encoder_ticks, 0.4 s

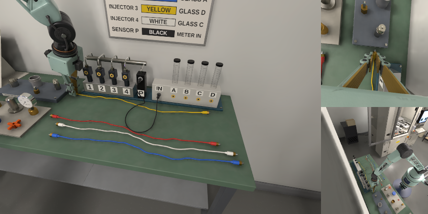R joints 18 42 107 38 30 -138, 812 -139 29, 20 26 -95, 98 -6 19, 12. Torso joints 129. Base. Camera 160 -681 508, 78 11 -61, 16 -99 3
2248,2528,3263,2479,2388,475,12,129,0,0,2048

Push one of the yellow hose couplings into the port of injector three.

2247,2505,3273,2459,2389,530,0,129,0,0,2048
